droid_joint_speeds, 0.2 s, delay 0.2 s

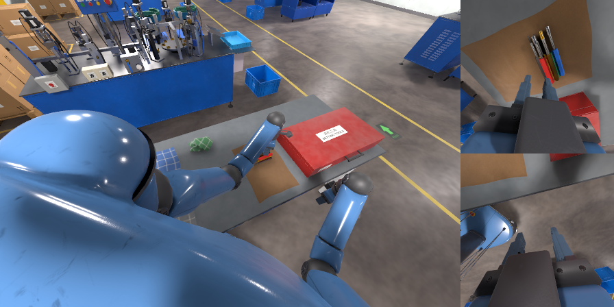R joints -1 13 106 0 -112 -53, 522 -206 925, 12 0 -99, 81 -58 10, 55. L joints -8 34 76 0 -110 121, 617 135 936, 0 0 -100, 93 38 0, 27. Torso joints 704. Base. Head 32 55. Camera 91 38 1620, 49 30 -82, 53 -85 0

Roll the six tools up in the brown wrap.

[-0.21, 0.37, -0.49, -0.01, -0.01, -0.42, 0.51, -0.06, 0.02, -0.04, 0.00, 0.02, -0.34, 0.67, 0.000, 0.000, 0.000, 0.00, 0.00, 0.00]
